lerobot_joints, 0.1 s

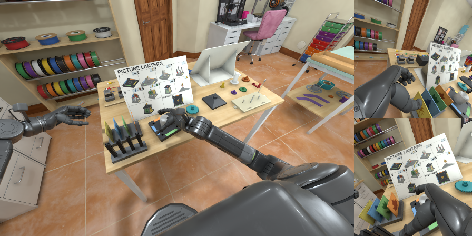R joints 12 37 -29 122 17 -46 92, 469 -107 989, 34 77 -54, 92 -39 2, 96, tips 15 -12 123, 24 106 124, 6 106 125, -10 40 66, -22 39 59. L joints 41 38 -27 77 91 -56 18, 582 195 1030, -7 -82 -57, -100 9 0, 50, tips 15 -14 124, 21 -79 126, 4 -79 125, -12 -80 122, -28 -82 109. Torso joints 376. Base. Head -23 48. Camera 65 -30 1466, 61 -26 -75, -38 -92 0
{"right_j1.pos": 11.5, "right_j2.pos": 37.2, "right_j3.pos": -29.0, "right_j4.pos": 121.8, "right_j5.pos": 17.3, "right_j6.pos": -46.4, "right_j7.pos": 92.0, "right_grip.pos": 100, "right_thumb_x.pos": 14.8, "right_thumb_y.pos": -12.4, "right_thumb_z.pos": 122.9, "right_index_x.pos": 24.1, "right_index_y.pos": 106.3, "right_index_z.pos": 123.8, "right_middle_x.pos": 6.3, "right_middle_y.pos": 106.2, "right_middle_z.pos": 125.4, "right_ring_x.pos": -9.8, "right_ring_y.pos": 40.1, "right_ring_z.pos": 66.2, "right_little_x.pos": -21.6, "right_little_y.pos": 39.1, "right_little_z.pos": 59.2, "left_j1.pos": 41.4, "left_j2.pos": 38.3, "left_j3.pos": -26.7, "left_j4.pos": 76.7, "left_j5.pos": 91.0, "left_j6.pos": -56.5, "left_j7.pos": 18.2, "left_grip.pos": 52, "left_thumb_x.pos": 15.0, "left_thumb_y.pos": -14.5, "left_thumb_z.pos": 124.3, "left_index_x.pos": 21.0, "left_index_y.pos": -79.3, "left_index_z.pos": 125.6, "left_middle_x.pos": 4.1, "left_middle_y.pos": -79.5, "left_middle_z.pos": 125.4, "left_ring_x.pos": -12.4, "left_ring_y.pos": -80.2, "left_ring_z.pos": 121.6, "left_little_x.pos": -27.6, "left_little_y.pos": -82.3, "left_little_z.pos": 108.9, "t1.pos": 376.1, "forward.pos": 0.0, "left.pos": 0.0, "turn_left.pos": 0.0, "pan.pos": -22.5, "tilt.pos": 48.1}

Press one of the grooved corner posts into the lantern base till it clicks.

{"right_j1.pos": 14.5, "right_j2.pos": 38.9, "right_j3.pos": -33.4, "right_j4.pos": 119.6, "right_j5.pos": 22.8, "right_j6.pos": -42.5, "right_j7.pos": 87.2, "right_grip.pos": 81, "right_thumb_x.pos": 14.8, "right_thumb_y.pos": 3.6, "right_thumb_z.pos": 124.9, "right_index_x.pos": 24.1, "right_index_y.pos": 90.3, "right_index_z.pos": 125.8, "right_middle_x.pos": 6.3, "right_middle_y.pos": 94.2, "right_middle_z.pos": 125.4, "right_ring_x.pos": -9.9, "right_ring_y.pos": 40.1, "right_ring_z.pos": 66.3, "right_little_x.pos": -21.4, "right_little_y.pos": 39.1, "right_little_z.pos": 59.2, "left_j1.pos": 41.4, "left_j2.pos": 38.3, "left_j3.pos": -26.7, "left_j4.pos": 76.6, "left_j5.pos": 91.1, "left_j6.pos": -56.5, "left_j7.pos": 18.2, "left_grip.pos": 52, "left_thumb_x.pos": 15.2, "left_thumb_y.pos": -14.4, "left_thumb_z.pos": 124.3, "left_index_x.pos": 21.0, "left_index_y.pos": -78.9, "left_index_z.pos": 125.6, "left_middle_x.pos": 4.1, "left_middle_y.pos": -79.9, "left_middle_z.pos": 125.4, "left_ring_x.pos": -12.4, "left_ring_y.pos": -80.1, "left_ring_z.pos": 121.6, "left_little_x.pos": -27.6, "left_little_y.pos": -82.9, "left_little_z.pos": 109.0, "t1.pos": 376.1, "forward.pos": 0.1, "left.pos": 0.0, "turn_left.pos": 0.0, "pan.pos": -22.5, "tilt.pos": 48.1}
